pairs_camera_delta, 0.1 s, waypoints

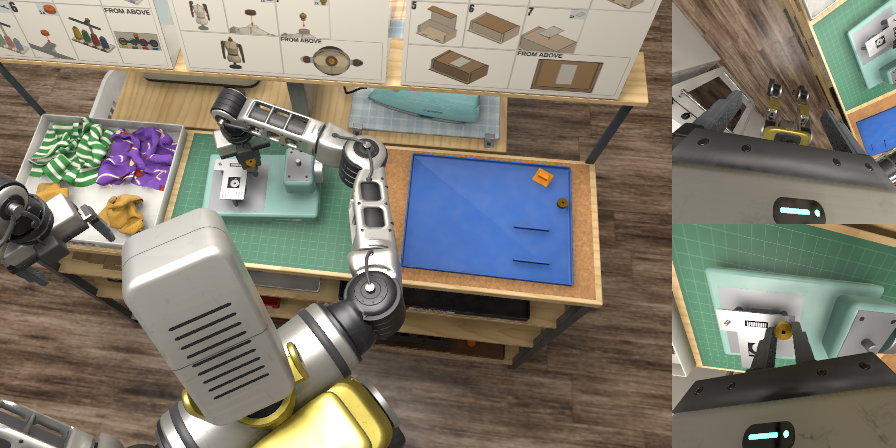R -198 -144 1318, 6 41 91, 96 -27 6, 23. L -415 50 900, 7 40 91, 80 -57 20, 110. Base. Camera 1236, -7 -41 -91

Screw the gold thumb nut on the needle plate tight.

R: position x=+2 y=-2 z=+0 rotation rx=+2.0 ry=+12.0 rz=+25.8 grip=-8 | L: position x=+1 y=-1 z=+0 | base forward=-1 left=+0 turn_left=+0.0
